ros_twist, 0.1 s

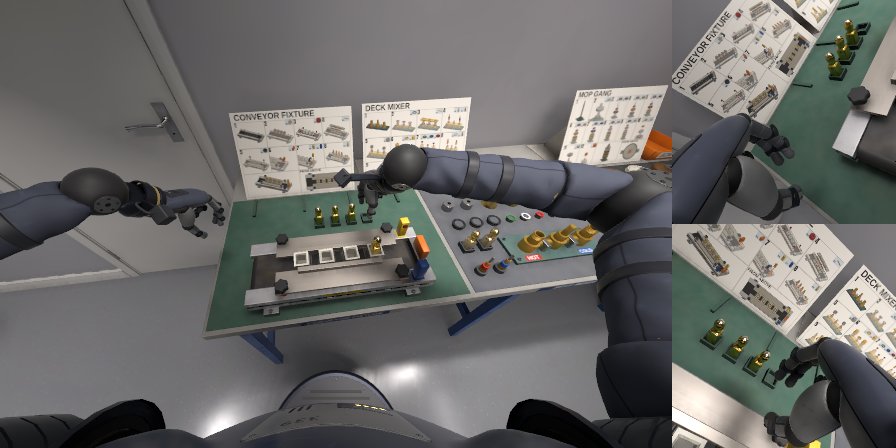R 540 -82 182, 0 1 -100, 99 15 0, 37, tips 15 20 124, 24 73 126, 6 73 125, -10 40 65, -21 39 58. L 476 310 175, 0 -1 -100, -91 42 0, 30, tips 15 -24 124, 24 -69 126, 6 -69 126, -10 -40 66, -21 -39 59. Base. Head 0 50. Camera 127 0 602, 64 0 -77, 0 -100 0

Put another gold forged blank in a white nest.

right_twist: {linear: {x: 0.203, y: 0.054, z: -0.065}, angular: {x: 0.00, y: 0.00, z: 0.00}}
right_gripper: {position: 0.037}
right_thumb: {thumb_x: 0.000, thumb_y: 0.000, thumb_z: 0.000}
right_index: {index_x: 0.000, index_y: 0.000, index_z: 0.000}
right_middle: {middle_x: 0.000, middle_y: 0.000, middle_z: 0.000}
right_ring: {ring_x: 0.000, ring_y: 0.000, ring_z: 0.000}
right_little: {little_x: 0.000, little_y: 0.000, little_z: 0.000}
left_twist: {linear: {x: 0.000, y: 0.000, z: 0.000}, angular: {x: 0.00, y: 0.00, z: 0.00}}
left_gripper: {position: 0.030}
left_thumb: {thumb_x: 0.000, thumb_y: 0.000, thumb_z: 0.000}
left_index: {index_x: 0.000, index_y: 0.000, index_z: 0.000}
left_middle: {middle_x: 0.000, middle_y: 0.000, middle_z: 0.000}
left_ring: {ring_x: 0.000, ring_y: 0.000, ring_z: 0.000}
left_little: {little_x: 0.000, little_y: 0.000, little_z: 0.000}
cmd_vel: {linear: {x: 0.000, y: 0.000}, angular: {z: 0.00}}
head: {pan: 0.00, tilt: 0.00}
